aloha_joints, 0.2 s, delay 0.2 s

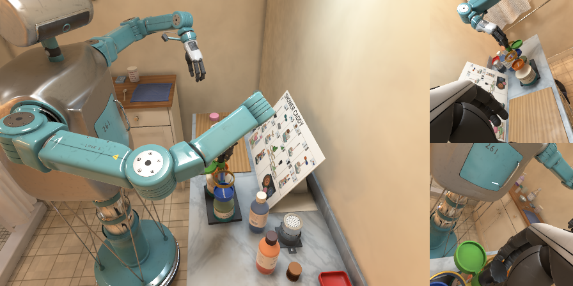R joints 85 24 -71 64 114 -100 -86, 483 -120 262, -1 0 -100, -65 76 1, 29, tips 15 23 125, 21 68 126, 5 66 126. L joints 92 79 -75 114 111 -69 -25, 403 301 321, 0 0 -100, -50 87 1, 37, tips 15 -21 125, 21 -73 126, 4 -73 126. Torso joints 397. Base. Camera 448 -691 787, 2 76 -65, 100 -5 -3
[1.614, 1.382, -1.307, 1.997, 1.935, -1.209, -0.443, 0.39, 0.015, -0.021, 0.125, 0.021, -0.073, 0.126, 0.004, -0.073, 0.126, 1.484, 0.416, -1.234, 1.117, 1.986, -1.749, -1.494, 0.30, 0.015, 0.023, 0.125, 0.021, 0.068, 0.126, 0.005, 0.066, 0.126, 0.397, 0.000, 0.000, 0.000]

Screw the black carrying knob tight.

[1.615, 1.382, -1.306, 1.998, 1.935, -1.209, -0.441, 0.39, 0.015, -0.020, 0.125, 0.021, -0.073, 0.126, 0.004, -0.073, 0.126, 1.441, 0.730, -1.259, 1.650, 1.752, -1.198, -0.521, 0.12, 0.017, 0.044, 0.119, 0.020, 0.054, 0.122, 0.004, 0.059, 0.123, 0.397, 0.000, 0.000, 0.000]
